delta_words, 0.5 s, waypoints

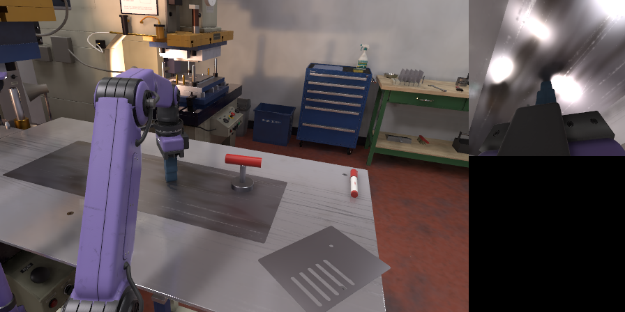R -149 395 703, 0 100 2, 40 2 -92, 0. Camera 408, 2 42 91, 100 -4 0

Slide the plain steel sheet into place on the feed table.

R right 9 down 3 near 18 tipnear 1 open 1
